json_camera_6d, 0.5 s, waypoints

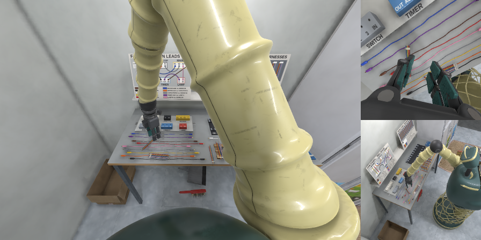R -160 90 736, 0 77 64, 65 48 -58, 40. Base. Head -18 40. Camera 638, 0 -77 -64
{"arm": {"position": [-0.160, 0.090, 0.736], "rotation": [0.757, -0.420, 0.500, 0.653, 0.484, -0.583], "gripper": 0.040}, "base": [0.000, 0.000, 0.000], "head": [-0.315, 0.699]}

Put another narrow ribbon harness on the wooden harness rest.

{"arm": {"position": [-0.205, 0.103, 0.757], "rotation": [0.544, -0.535, 0.647, 0.839, 0.350, -0.416], "gripper": 0.040}, "base": [0.000, 0.000, -0.001], "head": [-0.312, 0.699]}
